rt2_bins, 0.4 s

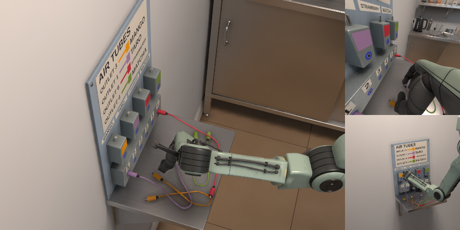R 703 77 73, 45 6 -89, -4 -100 -9, 13, tips 22 34 128, 24 79 130, 8 52 90, -14 48 80. Camera 420 879 1291, 20 -61 -77, -94 -33 1

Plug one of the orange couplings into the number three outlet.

0 128 141 101 113 125 126 226 128 128 128 128 128 128 128 128 128 128 128 128
